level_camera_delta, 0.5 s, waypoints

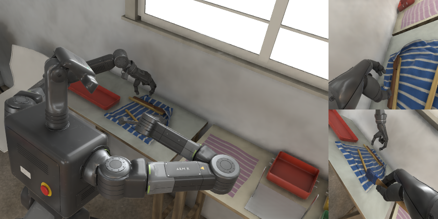R 13 883 896, 8 98 16, 22 -17 96, 0, tips 30 50 120, 24 59 127, 7 44 122, -10 43 56, -22 42 51. L -40 895 1202, 4 100 6, -100 4 -8, 50, tips 15 -15 125, 24 -79 125, 6 -80 125, -10 -40 66, -22 -39 59. Base. Camera 1757, 4 64 77, 100 -7 0

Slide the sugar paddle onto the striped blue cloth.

R500500500t490528483i495474488m499495497r500500501l501499500 L505521437493442503499t500500500i500500500m500500500r500500500l500500499 B500500500
